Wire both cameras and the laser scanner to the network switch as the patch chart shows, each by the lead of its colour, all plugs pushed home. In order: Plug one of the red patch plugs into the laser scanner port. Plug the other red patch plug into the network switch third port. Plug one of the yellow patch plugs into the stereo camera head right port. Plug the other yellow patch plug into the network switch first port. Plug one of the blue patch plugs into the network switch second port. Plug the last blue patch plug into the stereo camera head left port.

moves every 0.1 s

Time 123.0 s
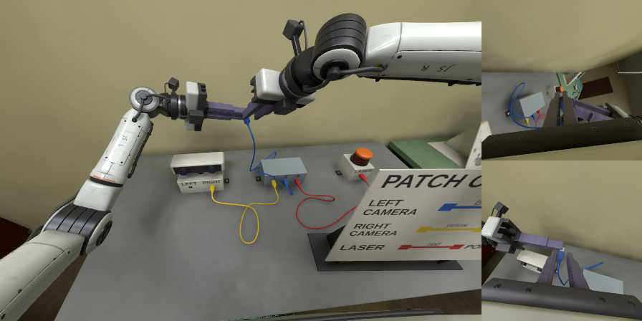C547 R510563354461571558592526530026e607512288 L507565362592527528531406487007e424581280 E496546

R493515501498505500500
R496509501499504501500
R498505500
hold
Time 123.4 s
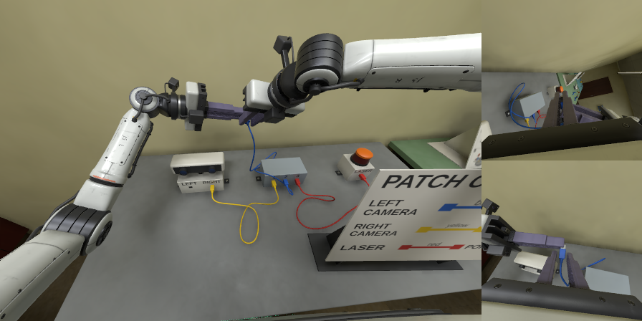C547 R508568355464573559593527524026e603513290 L507565362592526528531406487007e424581279 E496546

hold
hold
R500500500500500500474
hold
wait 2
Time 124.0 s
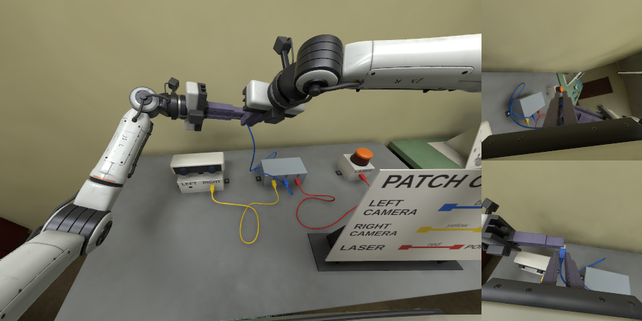C547 R508568355464573558593527524015e603513291 L507565362592526528531406487007e424581279 E496546

hold
hold
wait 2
L500500500500501500519
hold
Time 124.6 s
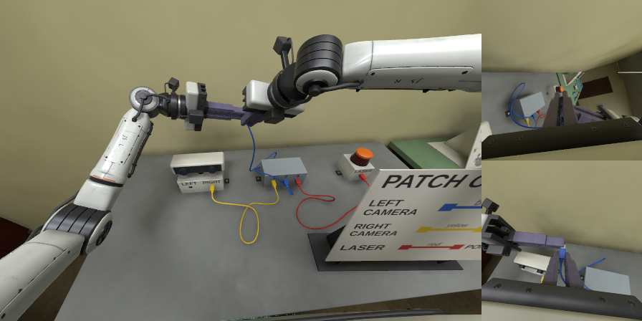C547 R508568355464573559593527524014e603513291 L507565362592526527531406487007e424581280 E496546

hold
hold
hold
hold
L494499498
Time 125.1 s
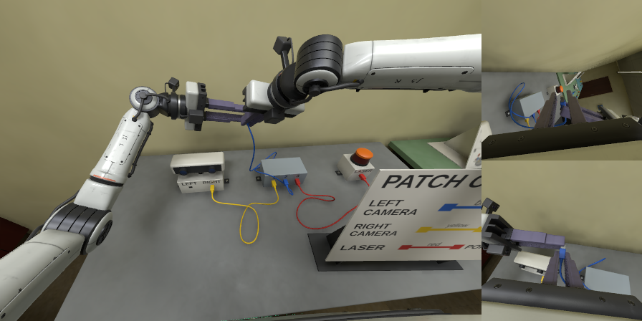C547 R508568354464573558593527524014e603513290 L507565362593526527531406487026e424581280 E496546

L483496493
R497500497502500499500 L481495492
R492500492506501497500 L490497496
R488500487511502495500e484490505 L498499499500500500500
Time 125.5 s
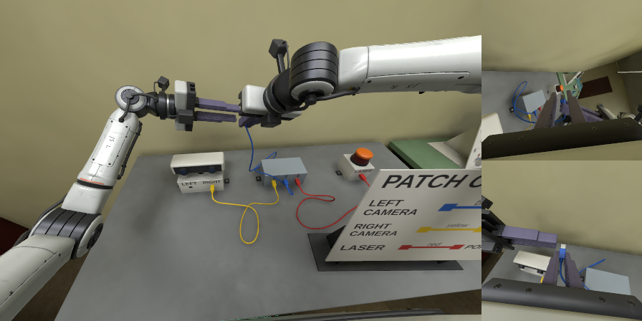C547 R506568352466570563594523525014e602512291 L501563360592526527531406487026e420581278 E496546

R483501483515502494500 L499499500
R479503480516502494500 L498499500
R477505479516502493500 L498499501
R475509479516503492500 L498499501
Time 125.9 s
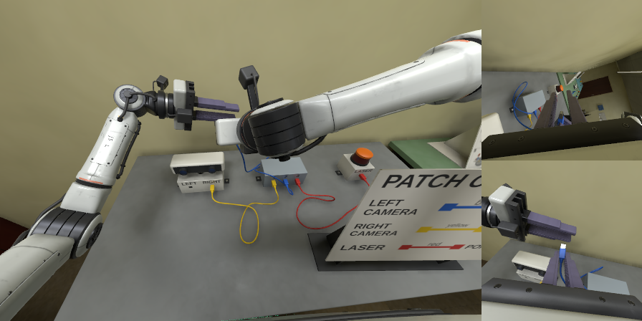C547 R497570343475555580596507525014e588509296 L501563360592526528531406487026e420581278 E496546

R471513477516503492500e432503515 L497498501
R468517475514503492500e425508510 L497498500
R466522475510503493500e425516504 L497498500
R466529477504504494500e432522499 L497498501
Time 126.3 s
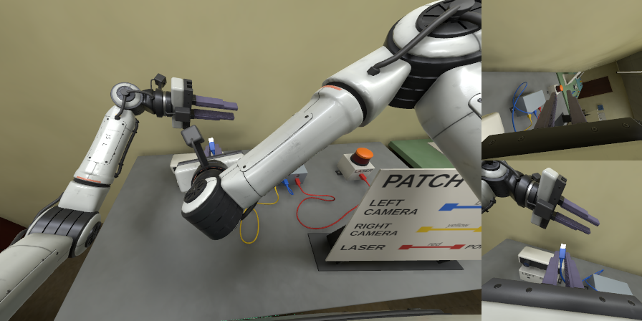C547 R482578333485542590598492521014e556513301 L500562360592526527531406487026e420581278 E496546

R467535479497504495500 L497498501
R469538481491504496500 L498498500
R471541484486504498500 L498499500
R474541487483503500500 L498499501
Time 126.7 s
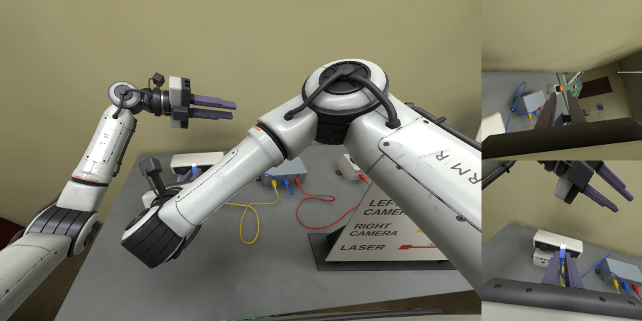C547 R469596325494556583598489515014e536526299 L499561360592526528531406487026e419580278 E496546

R479540489482503501500 L498499501
R482538492482503502500 L499499500
R484537494482502502500 L499499500
R486538496482502503500 L499499500
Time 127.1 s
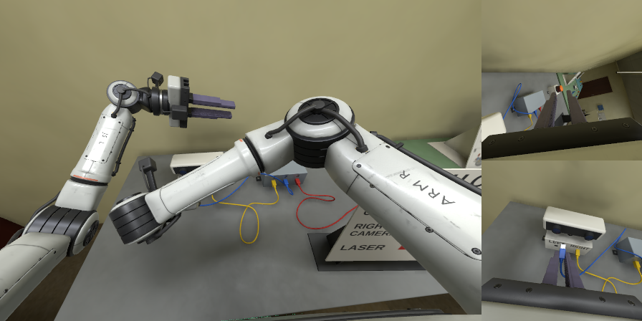C547 R461613321496576565599495512014e532537298 L498561360592526528531406487026e419580278 E496546

R487541497482502503500 L499499500
R490539499485502502500 L499499500
R493531500491501502500e500526497
R497521501496501501500e501523497
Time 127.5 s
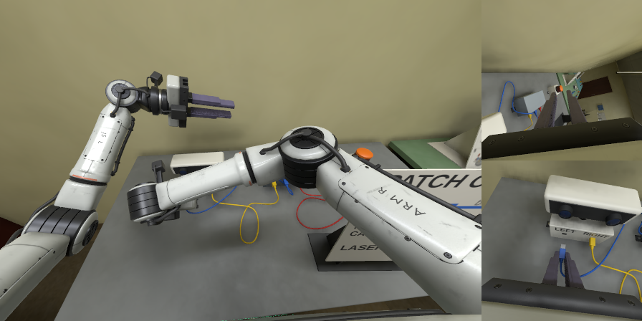C547 R457628321496587549600500510014e532548297 L498561360592526528531406487026e419580278 E496546

R499512501
R500506500
R500502500
hold
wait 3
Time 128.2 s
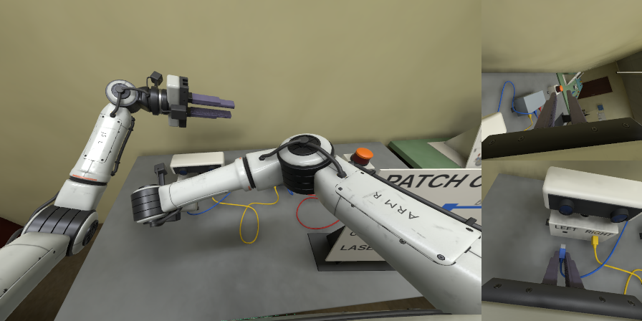C547 R457631321496587549600500509014e532552296 L498561360592526528531406487026e418580278 E496546

R499500511
R499500520
R499500518
R499500513e503504500
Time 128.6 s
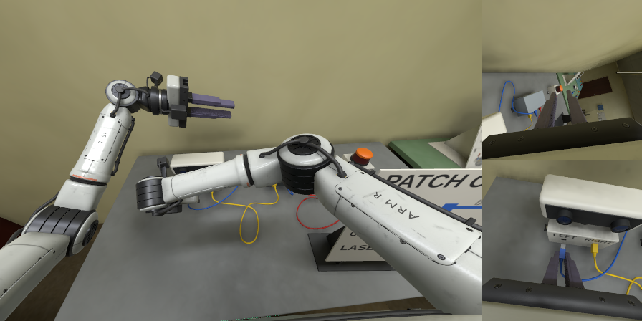C547 R457631327496587549600500509014e532552296 L498561360592527528531406487026e418580278 E496546

R499500509e502508499
R499500507500500500500e503507499
R500500507e501504499
R500500507
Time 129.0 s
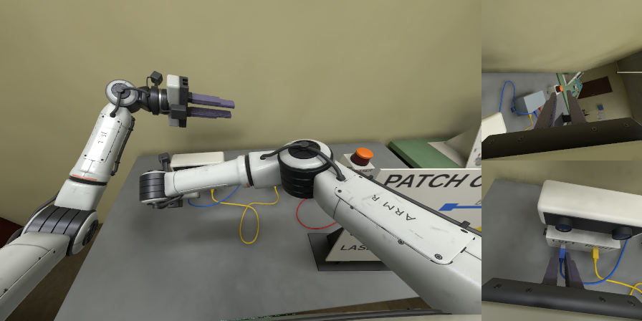C547 R456631331496587549600500509014e532554296 L498561360592527528531406487026e418580278 E496546

R500500506
R500500506
hold
hold
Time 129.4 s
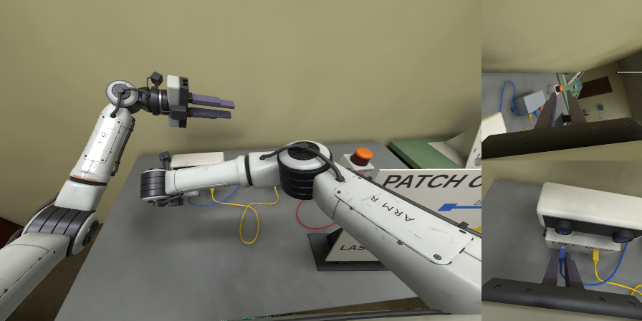C547 R456631332496587549600500509014e532555296 L498561360592526528531406487026e418580278 E496546

R500500505500500501500
R500500506500500502500
R500500509501500502500
R500500512
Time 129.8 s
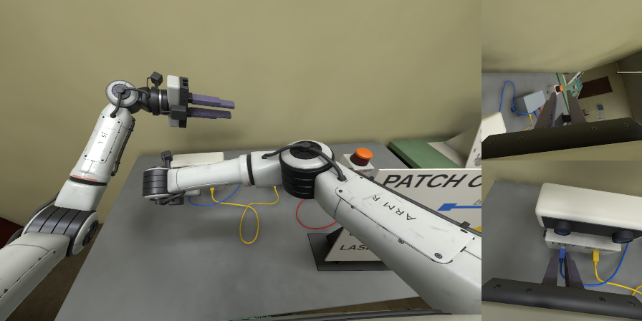C547 R456631332494588548600502509014e533555296 L498561360592526528531406487026e418580279 E496546

R499500514
R499500516
hold
hold
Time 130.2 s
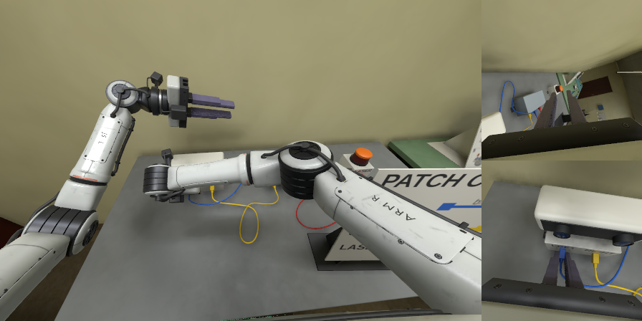C547 R456631334494588547600501509014e532555296 L498561360592527528531406487026e418580279 E496546

R500500507
R501500501
R501500500
hold
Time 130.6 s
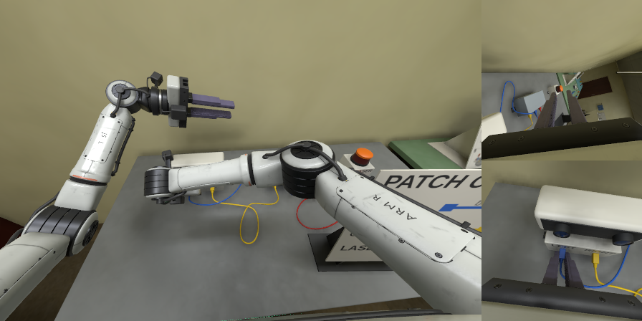C547 R456631333494587549600502510014e533555296 L498561360592526528531406487026e419580278 E496546

hold
R500500500500500500522
hold
hold
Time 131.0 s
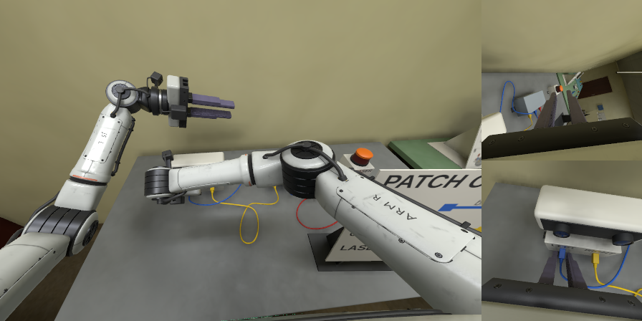C547 R456631333493587549600502510033e533555296 L498561360592526528531406487026e418580278 E496546

hold
R500500500
hold
R500493498
R501481494
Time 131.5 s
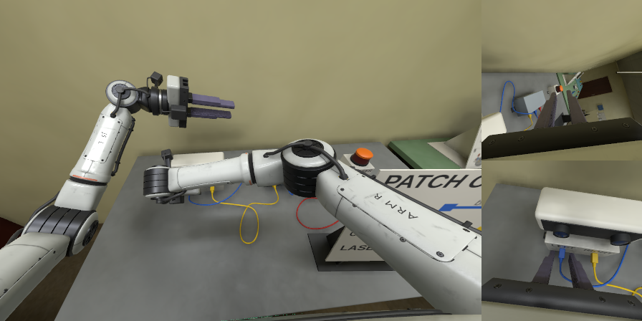C547 R456629333494587549600502510036e534554296 L498561360592526528531406487026e419580278 E496546

R501469490
R501460486
R502455483
R502455480
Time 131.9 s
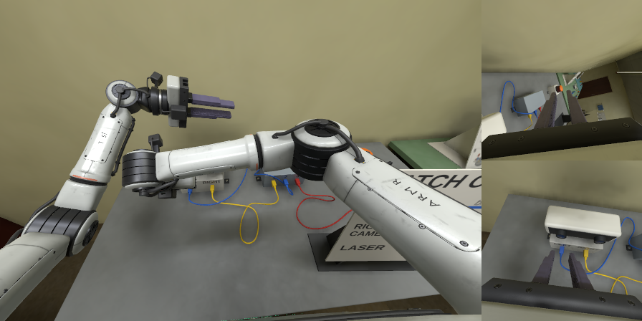C547 R457611326493587549599502510036e536546299 L498561360592526528531406487026e418580278 E496546

R502461478
R502471478
R501482482
R501490487
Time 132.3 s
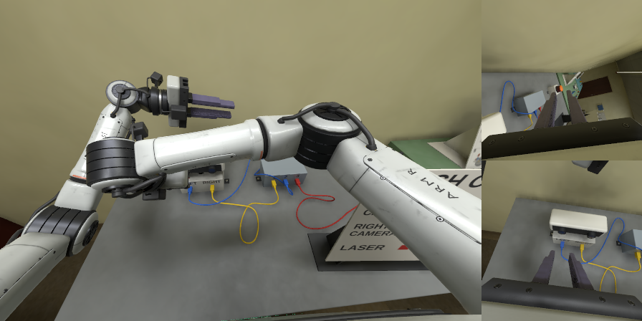C547 R458599318493587549600502510036e536539300 L498561360592526528531406487026e418580278 E496546

R501496492
R500499496
hold
hold
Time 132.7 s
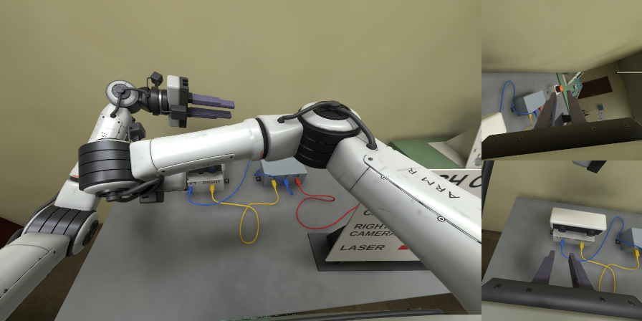C547 R458599316493587549600502510036e536539299 L498561360592526528531406487026e418580278 E496546

R500500500
hold
hold
hold
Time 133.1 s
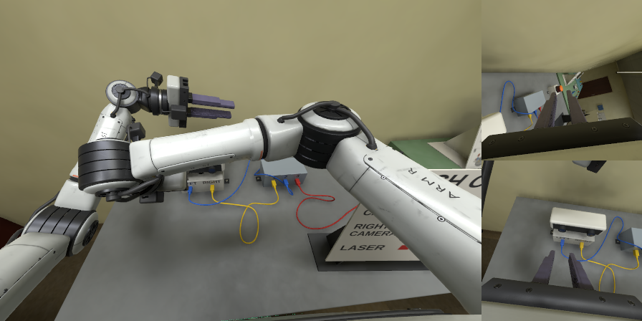C547 R458598316494587549600502510036e536539299 L498561360592526528531406487026e418580278 E496546

hold
hold
hold
hold
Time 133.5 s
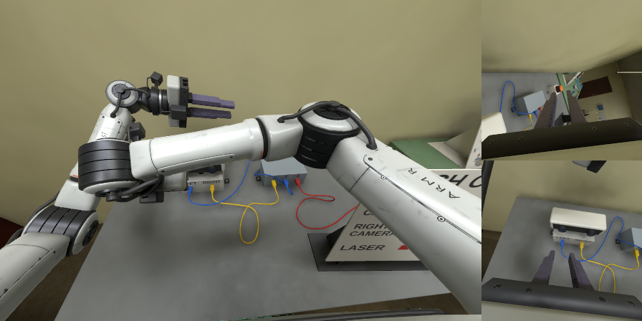C547 R458598316494587549600502510036e536539299 L498561360592526528531406487026e418580278 E496546

done
